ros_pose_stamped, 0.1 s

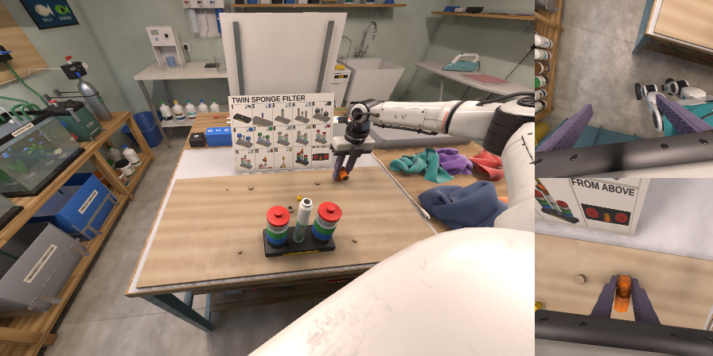R 459 -538 887, 0 0 -100, -39 -92 0, 29. L 231 335 1129, 0 0 -100, 0 -100 0, 128. Base. Head -29 44. Camera 142 -40 1375, 63 -34 -70, -48 -88 0
right_pose: {position: {x: 0.4594, y: -0.5379, z: 0.8865}, orientation: {x: 0.980, y: -0.197, z: 0.001, w: 0.001}}
right_gripper: {position: 0.0290}
left_pose: {position: {x: 0.2312, y: 0.3346, z: 1.1290}, orientation: {x: -1.000, y: 0.000, z: 0.000, w: 0.000}}
left_gripper: {position: 0.1280}
base: {forward: 0.0000, left: 0.0000, turn_left: 0.000}
head: {pan: -0.501, tilt: 0.769}

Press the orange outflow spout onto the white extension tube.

right_pose: {position: {x: 0.4528, y: -0.5230, z: 0.9215}, orientation: {x: 0.980, y: -0.197, z: -0.001, w: 0.001}}
right_gripper: {position: 0.0000}
left_pose: {position: {x: 0.2309, y: 0.3349, z: 1.1291}, orientation: {x: -1.000, y: 0.000, z: 0.000, w: 0.000}}
